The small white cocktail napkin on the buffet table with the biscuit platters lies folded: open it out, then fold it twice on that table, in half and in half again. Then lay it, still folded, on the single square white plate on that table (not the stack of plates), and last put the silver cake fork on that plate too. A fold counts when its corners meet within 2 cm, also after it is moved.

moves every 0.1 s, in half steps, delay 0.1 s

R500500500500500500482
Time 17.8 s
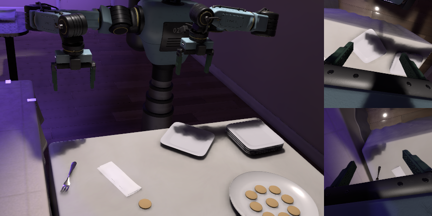C529 R442631509500600499594501535110e397591567 L546621545500600500593500536110e613576577

R515512478498496499500
R537532445495490497464
R553544425492488494500
R558546421492488494475
R558546421492486494500
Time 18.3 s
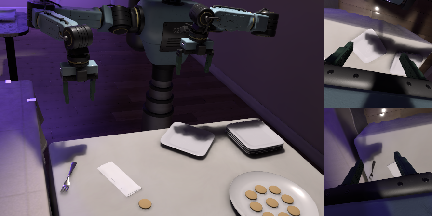C529 R451638497502600496591500542067e402586560 L546621545500600500593500536110e613576577

R556546420490486493477
R556546420490486493500
R556546420490486493477
R556546420490486493500
R556546420490486493478
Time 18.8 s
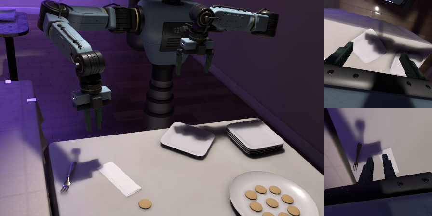C529 R468652473509599488584499555018e422584541 L546621545500600500593500536110e613576577

R556546420489486495500
R556546420489486495500
R555546422490486493500e588534456
R552544427492486494500
R540544445492490497500
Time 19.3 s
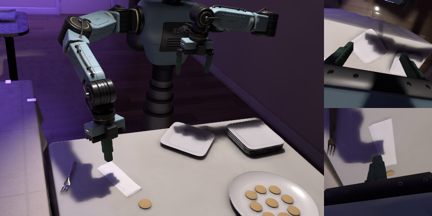C529 R481664454516597483576499564000e439590530 L546622545500600500593500536110e613576577

R521552473
R505540489
R501518496498500499500
hold
hold
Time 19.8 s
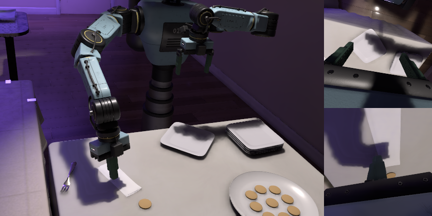C529 R485673449517597481574500567000e451599527 L546621545500600500593500536110e613576577

R502502501
R505518503
R510532507
R507522504
R503506502
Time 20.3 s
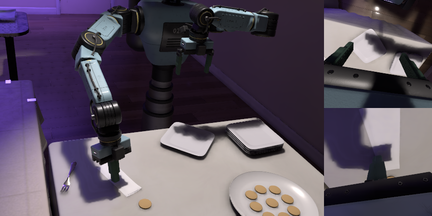C529 R487677449517597481574500567000e452601527 L546621545500600500593500536110e613576577

hold
R500500500
hold
R500504500
R500506500
R500508500
R500510500
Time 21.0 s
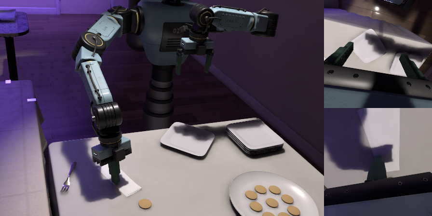C529 R487678450517597481574500567000e452602527 L546621545500600500593500536110e613576577

R500512500
R500500500
hold
hold
hold
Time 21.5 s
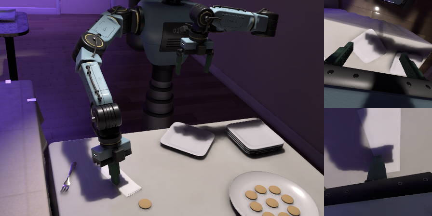C529 R487679450517597481574500567000e452603527 L546621545500600500593500536110e613577577

hold
hold
R499504497511500502500
R501508498518500505512
R508508506514500505500
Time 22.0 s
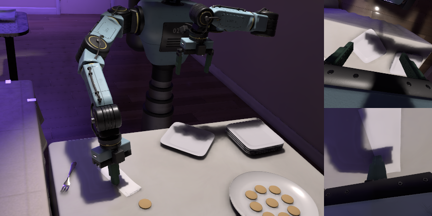C529 R487679449515598487575497567003e459605526 L546621546500600500593500536110e613576577

R510506509505500503521
R508506510
R506506509500500500513
R511506512500500500500
R508508510499502502512
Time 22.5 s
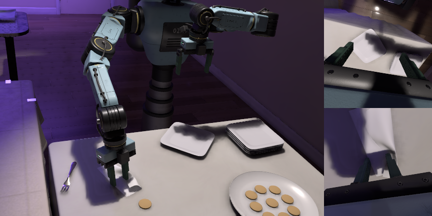C529 R490679452514598489575497567037e459604526 L546621546500600500593500536110e613576577

R511508512
R508508510499500502513
R509508511
R506508509500500500512
R511506512
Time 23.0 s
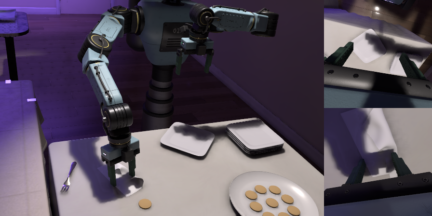C529 R493679454513598488575499566073e457602526 L546621546500600500593500536110e613577577

R508508510500500500513
R510508514
R507508512502500501512
R511506512
R508508510501500498512
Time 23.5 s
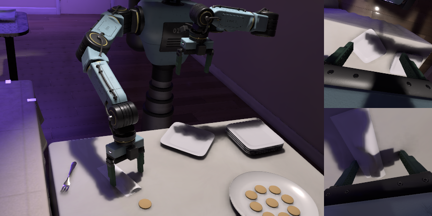C529 R495679456512599487575500567098e455601526 L546621546500600500593500536110e613576577

R511506512501500498500
R506508509
R506506509
R504504508
R502494504
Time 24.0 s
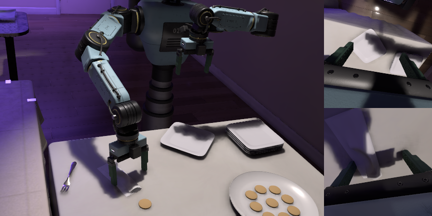C529 R497679458511598487575500567110e455600526 L546621546500600500593500536110e613576577

R501482503e494486501
R496466502e488472499
R491456503
R475454505
R464460507
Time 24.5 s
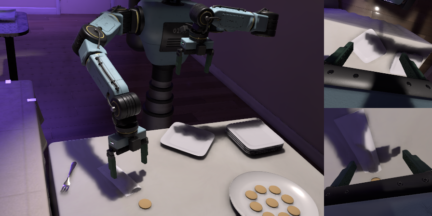C529 R494670459512598488575499566110e450594527 L546621545500600500593500536110e613576577

R472476505
R491492503
hold
hold
R497508486500500500478
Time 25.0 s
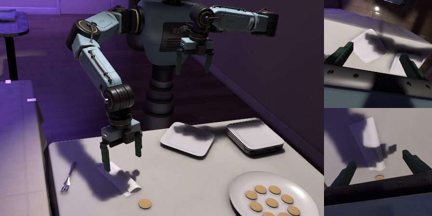C529 R491667460512598488575499567110e447592528 L546621545500600500593500536110e613576577

R495514475501500498460
R496516471501500498460
R495516472500500500460
R496518478500500500464
R497520483500500500460
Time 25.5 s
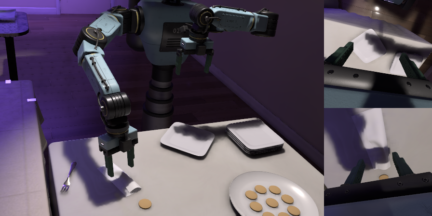C529 R490671453513598489575498567051e454598526 L546621546500600500593500536110e613576577

R497520491500500500471
R498520496500500500463
R499518497
R501518498
R500516500
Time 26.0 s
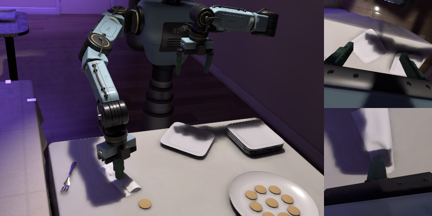C529 R489676452513599489575498567000e458603526 L546621545500600500593500536110e613576577

R500516500
R500516500
R500514500500500500511
R503508502499500502500
R507508507499500502522
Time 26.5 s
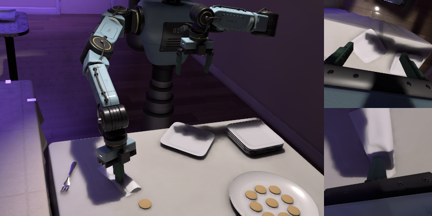C529 R490679452513598489575498567004e459604526 L546621546500600500593500536110e613576577

R504508508
R504508508500500500512
R508508510
R506508509500502500511
R509508511
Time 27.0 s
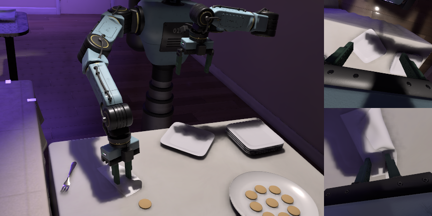C529 R493679454513598488575499566045e456602526 L546621546500600500593500536110e613576577

R506510509502500501500e502492501
hold
hold
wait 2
R504508505501500498503
R504508508500500500512
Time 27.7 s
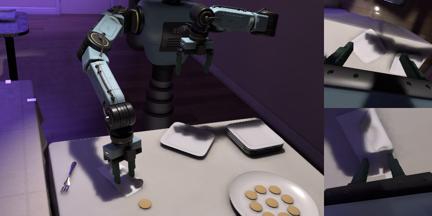C529 R493679455512598487575500566045e456601526 L546621546500600500593500536110e613576577

R508510510
R504510508502500501511
R508508510
R506510509502500501513
R510508514
